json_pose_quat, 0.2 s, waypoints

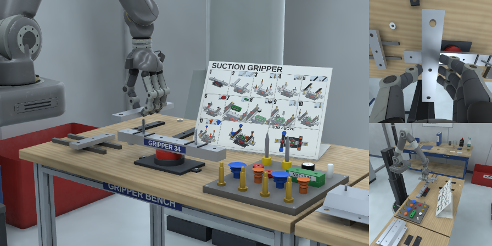R 505 48 168, 0 -1 -100, 16 -99 1, 34, tips 0 -30 176, 30 27 178, 0 27 178, -30 27 178. Base. Camera -641 -1367 555, 66 71 -24, 73 -68 -1
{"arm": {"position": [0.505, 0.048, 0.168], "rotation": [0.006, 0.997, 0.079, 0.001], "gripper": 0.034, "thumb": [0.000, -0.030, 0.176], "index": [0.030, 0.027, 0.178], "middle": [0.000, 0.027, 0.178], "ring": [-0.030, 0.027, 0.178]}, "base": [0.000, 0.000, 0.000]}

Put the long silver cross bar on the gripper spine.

{"arm": {"position": [0.506, 0.053, 0.156], "rotation": [0.001, 0.997, 0.079, 0.000], "gripper": 0.020, "thumb": [0.000, -0.006, 0.167], "index": [0.030, 0.015, 0.174], "middle": [0.000, 0.015, 0.174], "ring": [-0.030, 0.015, 0.174]}}
